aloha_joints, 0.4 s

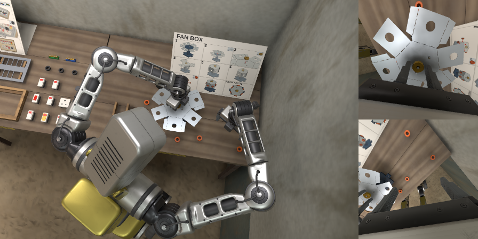R joints 117 39 -113 92 -70 84 52, 479 -198 242, 0 0 -100, -9 -100 0, 110. L joints 114 13 -125 90 -64 64 155, 457 50 154, 0 0 -100, 100 3 0, 38. Torso joints 438. Base. Camera 54 -214 1353, 28 17 -95, 61 -79 4
[1.996, 0.234, -2.177, 1.575, -1.114, 1.112, 2.709, 0.34, 2.035, 0.685, -1.977, 1.599, -1.216, 1.468, 0.908, 1.00, 0.438, 0.000, 0.000, 0.000]

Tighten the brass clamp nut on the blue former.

[2.004, 0.232, -2.188, 1.578, -1.105, 1.103, 2.800, 0.34, 2.035, 0.685, -1.977, 1.599, -1.216, 1.468, 0.908, 1.00, 0.438, 0.000, 0.000, 0.000]
